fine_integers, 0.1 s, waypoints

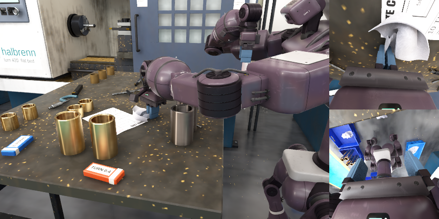R 452 -77 199, 0 0 -100, 0 -100 0, 94. L 786 179 14, 3 -1 -100, 82 -57 3, 3. Camera 548 982 373, 22 -90 -38, -97 -23 -1
45207,-7729,19902,-31414,-12,-4,9400,78614,17935,1358,27625,14428,322,315

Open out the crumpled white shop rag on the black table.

45263,-7731,19893,-31413,-8,-1,9400,78622,18062,761,27561,14481,110,37
